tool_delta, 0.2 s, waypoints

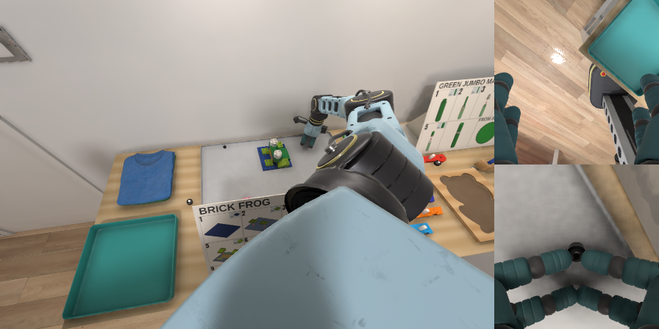R 284 676 595, 0 100 0, 44 0 90, 6, tips 19 -11 108, 19 11 107, -19 6 108, -19 -6 108. L -528 306 -56, 0 100 0, 67 0 74, 112, tips 19 66 131, 19 -66 131, -19 -66 131, -19 66 131. Base. Head -48 55. Camera 676, 0 82 57, 100 0 0

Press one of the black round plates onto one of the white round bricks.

R500499495500500500494t500501501i500499500m500498499r500502499 B500500500
